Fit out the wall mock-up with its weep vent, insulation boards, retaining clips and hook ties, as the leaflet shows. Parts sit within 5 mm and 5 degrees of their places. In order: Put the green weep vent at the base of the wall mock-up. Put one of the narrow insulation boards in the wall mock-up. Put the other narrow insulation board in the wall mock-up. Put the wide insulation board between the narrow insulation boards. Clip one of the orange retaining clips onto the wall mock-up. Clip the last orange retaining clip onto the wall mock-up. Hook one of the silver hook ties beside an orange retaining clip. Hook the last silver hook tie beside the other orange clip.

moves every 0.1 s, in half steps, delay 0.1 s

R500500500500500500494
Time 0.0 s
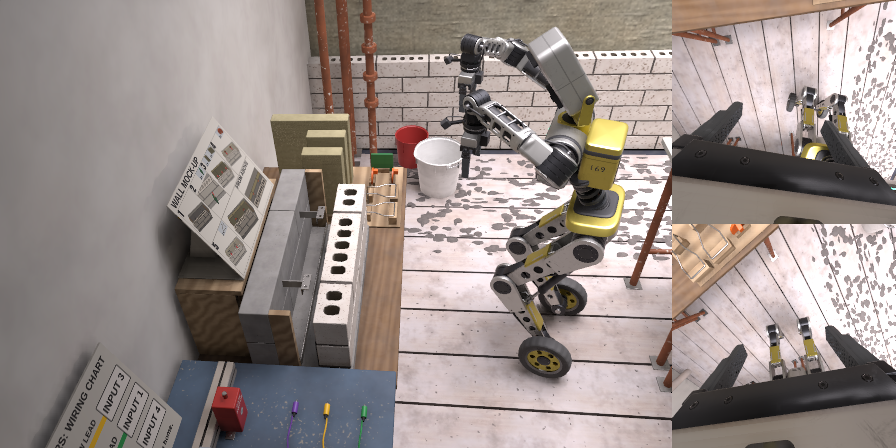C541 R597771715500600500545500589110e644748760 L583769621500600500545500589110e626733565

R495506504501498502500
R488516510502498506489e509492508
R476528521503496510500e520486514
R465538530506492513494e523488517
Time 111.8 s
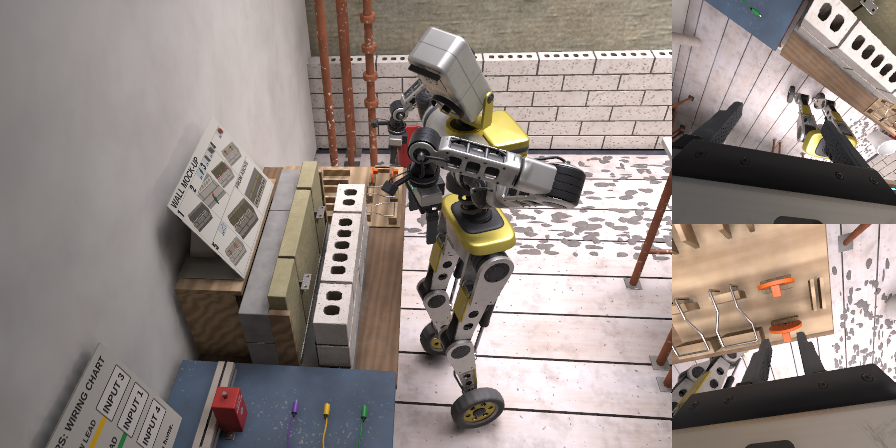C541 R531834725488599501511500599036e589729724 L533725508500600500478500597110e601689493

hold
hold
R502504499502502499503
R506510498e488494505
R509516498500500497496
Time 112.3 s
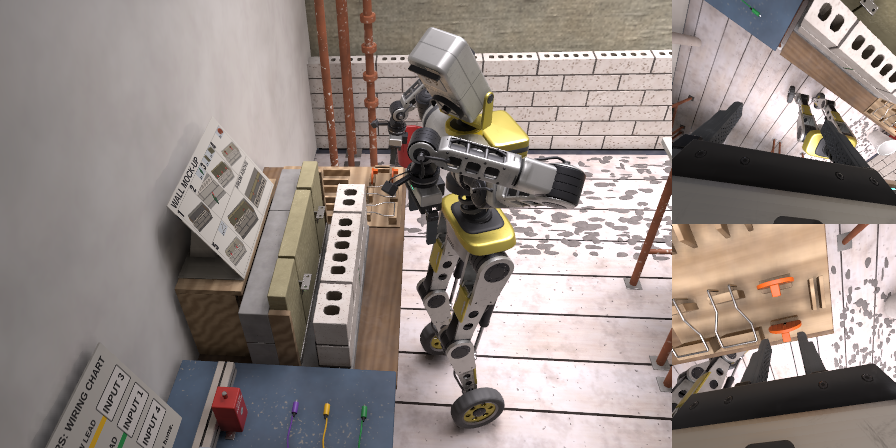C541 R531834725489599502512500599039e589729724 L533725508500600500478500597110e601689493

R513522500499500496493e475494511
R511528501499500496500e462494514
R513534502500500494500e453496516
R508536501499500496500e450502516
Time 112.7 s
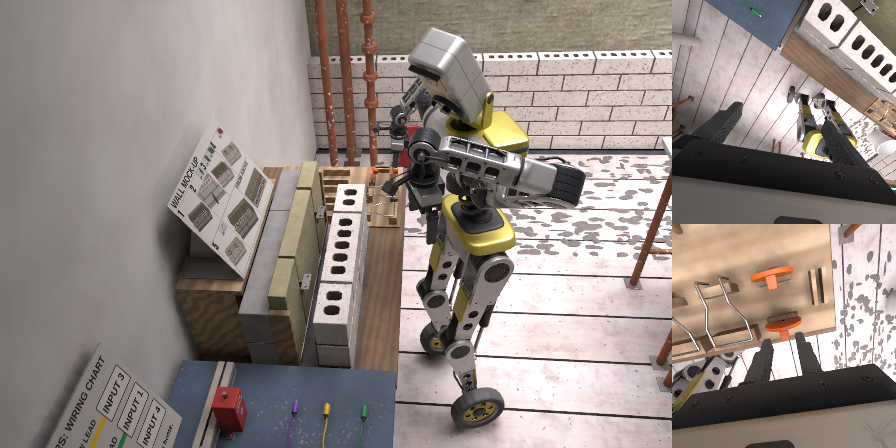C541 R533840725492600501512500599032e583727727 L533725508500600500478500597110e601689493

R506534500499500496500e452504515
R503530500
R500526500500500500496e465508509
R500520500500500500500
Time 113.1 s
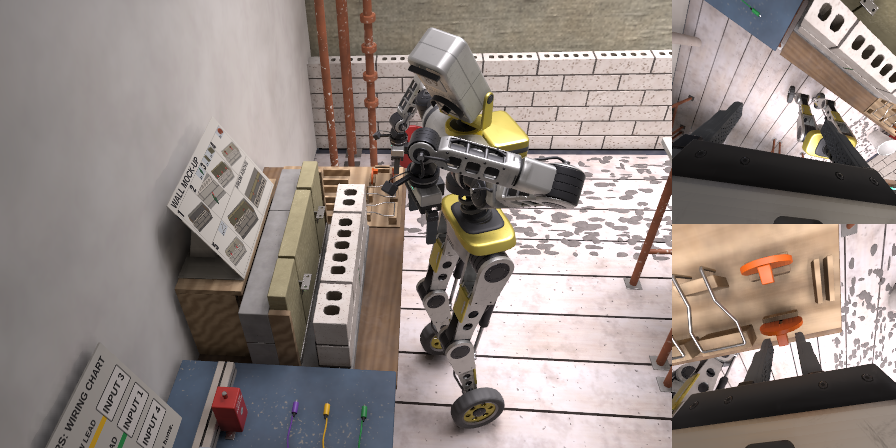C541 R535847725494600501512500599032e573729730 L533725508500600500478500597110e601689493

R500514500
Re486502502
hold
hold
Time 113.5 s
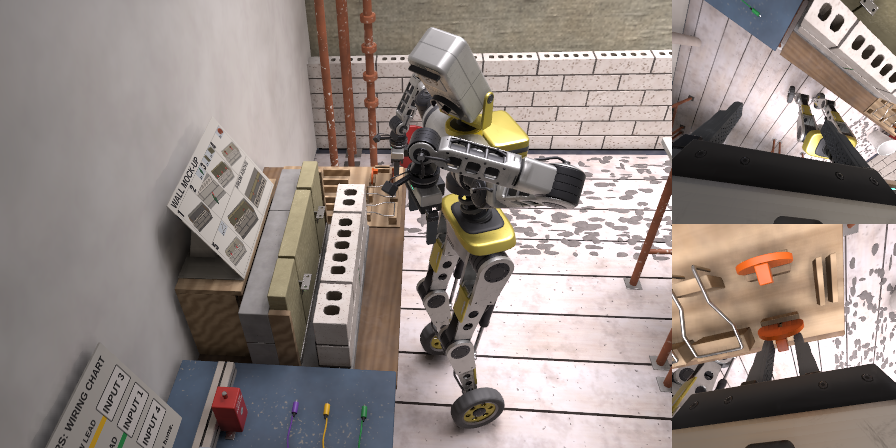C541 R535850725494600501512500599028e568730731 L533725508500600500478500597110e601689493

hold
hold
R499500498500500500490
R499500496500500500472e493496501
hold
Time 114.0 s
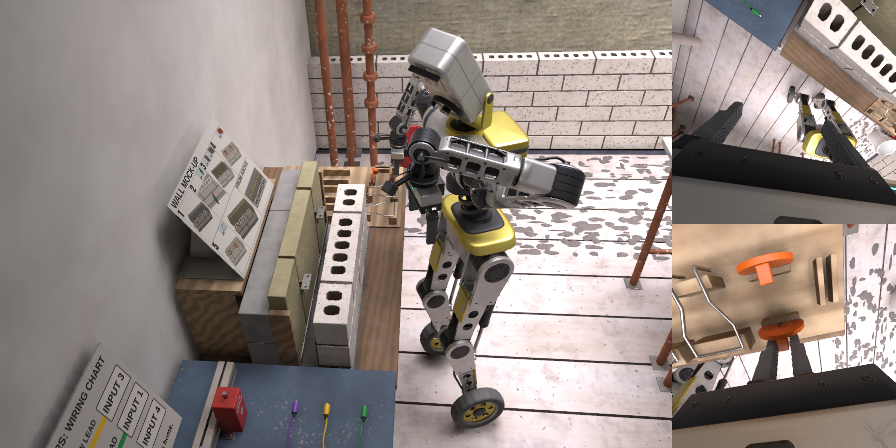C541 R534849725494600501512500599013e567729731 L533725508500600500478500597110e600690493

hold
hold
R501488502
R501472502e507476496
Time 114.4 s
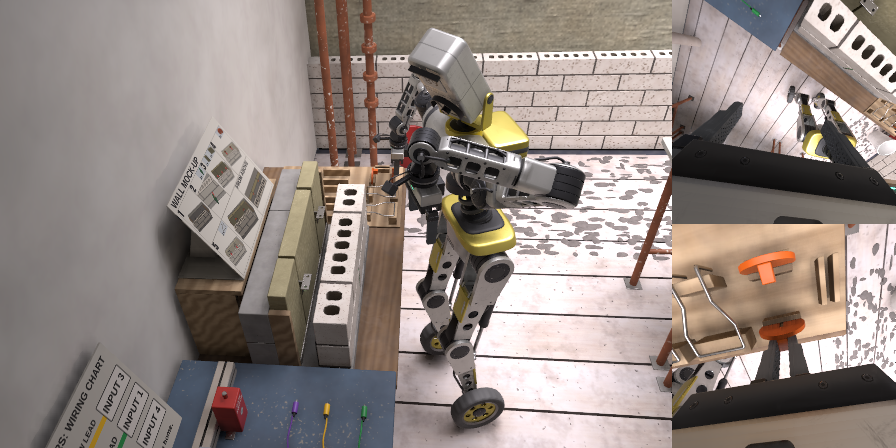C541 R534849725494600501512500599013e567729731 L533725508500600500478500597110e600690493

R502454499e505456493
R499442498e505444490
R492434497
R485430492
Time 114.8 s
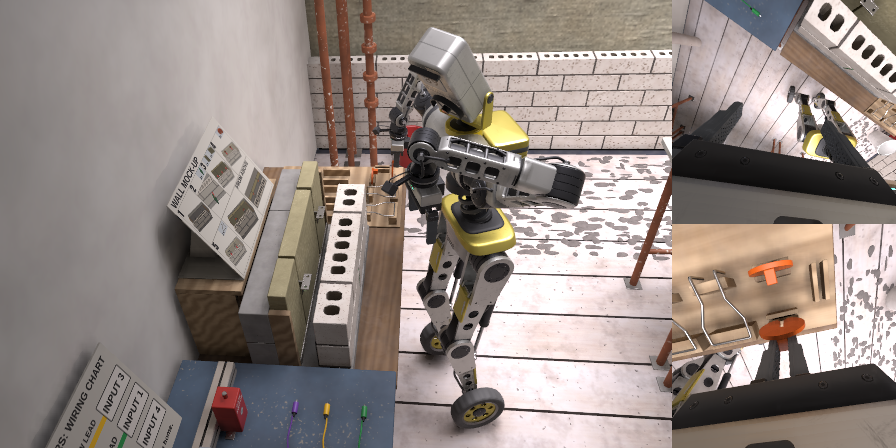C541 R534838725494600501512499599013e569720729 L533725508500600500478500597110e601689493

R476432487499500498500
R466434482
R458438478e517482489
R454440474
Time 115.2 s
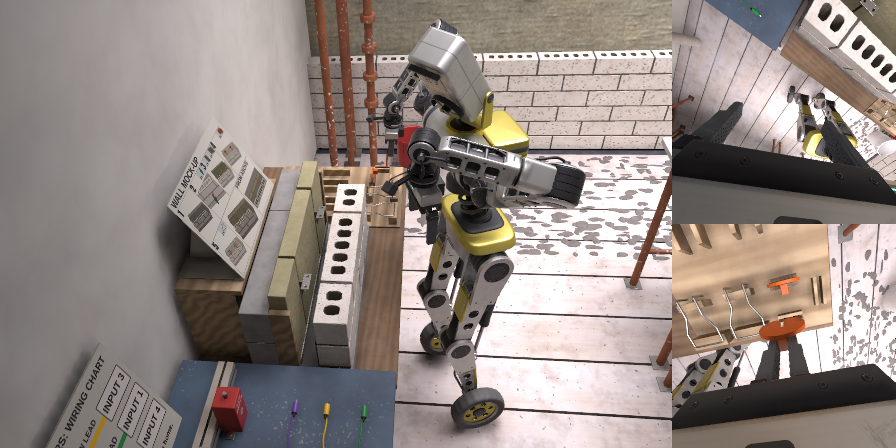C541 R527821721495600501512500599013e574710725 L533725508500600500478500597110e601689493

R454442474
R457444474
R457446468
R456448464499500498500e494508505
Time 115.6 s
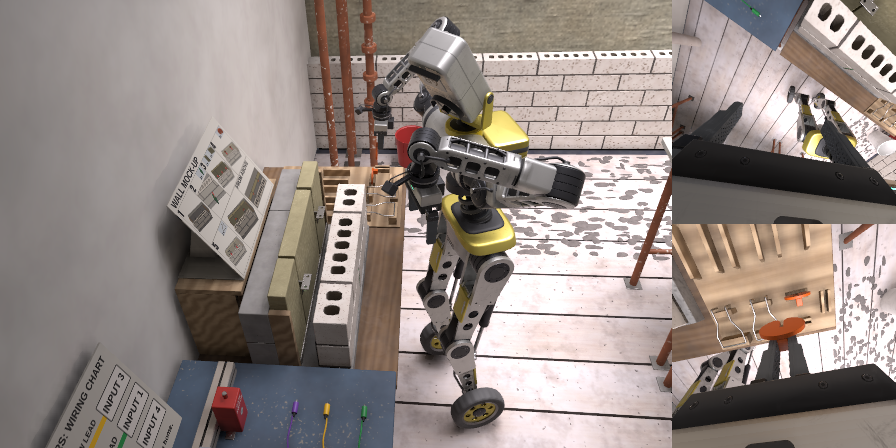C541 R517809714495600501512500599013e575708724 L533725508500600500478500597110e601689493

R459452461
R461454460
R461454454
R461454452500500497500
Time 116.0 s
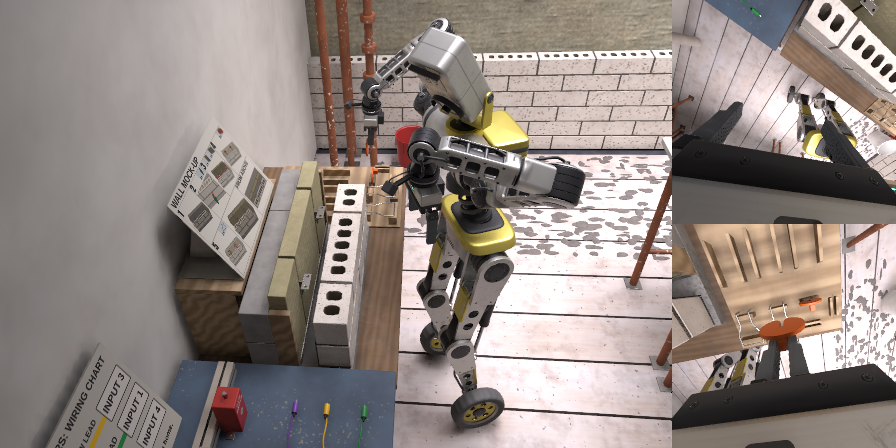C541 R508798705496600500512500599013e572710726 L533725508500600500478500597110e601689493

R462456449
R462460446
R464464442
R465468438499500498500
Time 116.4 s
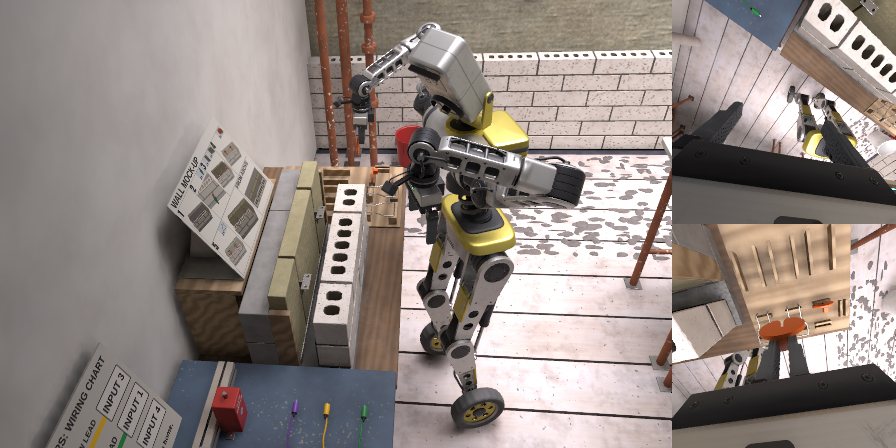C541 R500789693497600501512500599013e562716729 L533725508500600500478500597110e601689493

R464474436
R462480437
R461486436499500498500
R461494433
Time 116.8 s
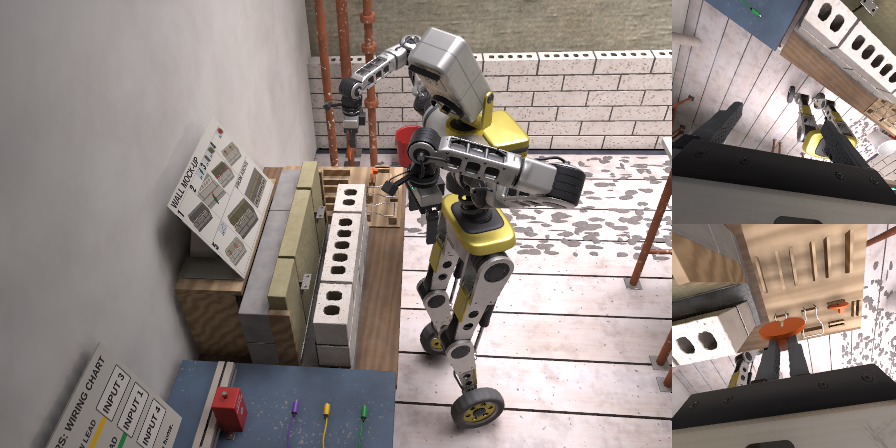C541 R492784679498600500512500599013e544728730 L533725508500600500478500597110e601689493

R461498433
R464498433
R466500432500500500500e411560457
R469502429
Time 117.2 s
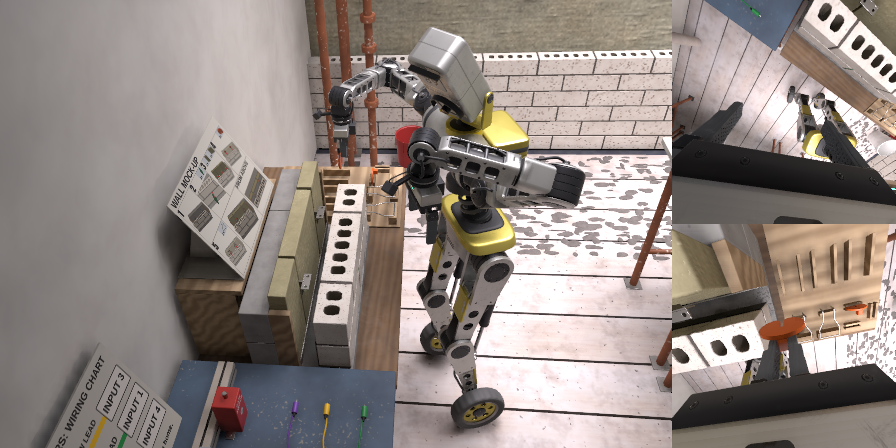C541 R485783664499600500512500599013e524744723 L533725508500600500478500597110e601690493

R467500428
R467500428e428518443
R469500427499500498500e435496445
R470500428e441486446
